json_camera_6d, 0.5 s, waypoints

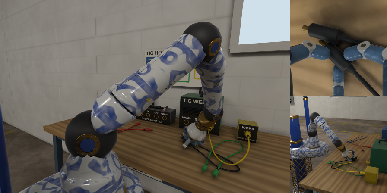R 220 242 747, -21 72 66, 26 69 -67, 25, tips 0 -23 132, 16 7 131, -18 10 132. Base. Camera 1216, 2 -99 -15
{"arm": {"position": [0.220, 0.242, 0.747], "rotation": [0.941, -0.027, 0.337, 0.261, 0.692, -0.674], "gripper": 0.025, "thumb": [0.000, -0.023, 0.132], "index": [0.016, 0.007, 0.131], "middle": [-0.018, 0.010, 0.132]}, "base": [0.000, 0.000, 0.000]}

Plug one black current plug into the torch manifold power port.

{"arm": {"position": [0.218, 0.236, 0.748], "rotation": [0.938, -0.020, 0.346, 0.263, 0.690, -0.674], "gripper": 0.008, "thumb": [0.000, -0.020, 0.131], "index": [0.013, 0.007, 0.130], "middle": [-0.013, 0.008, 0.130]}, "base": [0.000, 0.000, 0.000]}
